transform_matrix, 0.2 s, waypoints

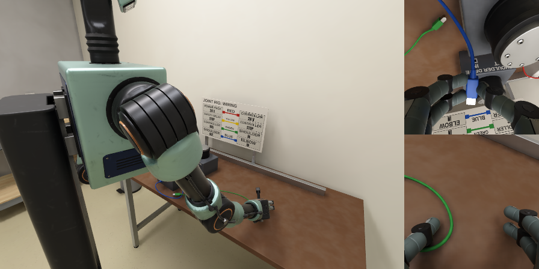R 647 -82 26, 67 45 -60, 68 -70 24, 81, tips 0 -49 146, 12 48 147, -12 48 146. L 442 293 192, 61 22 -76, -10 97 20, 9, tips 0 14 145, 12 -12 146, -12 -12 146. Base. Camera -53 -521 717, 56 74 -38, 81 -59 2
right matrix: 0.311 0.678 0.666 0.647 0.562 -0.696 0.446 -0.082 0.766 0.235 -0.598 0.026; gripper: 0.081; thumb: 0.000 -0.049 0.146; index: 0.012 0.048 0.147; middle: -0.012 0.048 0.146
left matrix: -0.784 -0.100 0.613 0.442 0.048 0.974 0.220 0.293 -0.619 0.201 -0.759 0.192; gripper: 0.009; thumb: 0.000 0.014 0.145; index: 0.012 -0.012 0.146; middle: -0.012 -0.012 0.146
base: 0.000 0.000 0.000

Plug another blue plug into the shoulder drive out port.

right matrix: 0.341 0.659 0.671 0.652 0.564 -0.714 0.415 -0.098 0.752 0.236 -0.615 0.024; gripper: 0.080; thumb: 0.000 -0.049 0.145; middle: -0.012 0.048 0.147
left matrix: -0.784 -0.099 0.612 0.442 0.049 0.974 0.220 0.293 -0.618 0.203 -0.759 0.192; gripper: 0.000; thumb: 0.000 -0.012 0.132; index: 0.012 0.011 0.134; middle: -0.012 0.011 0.134
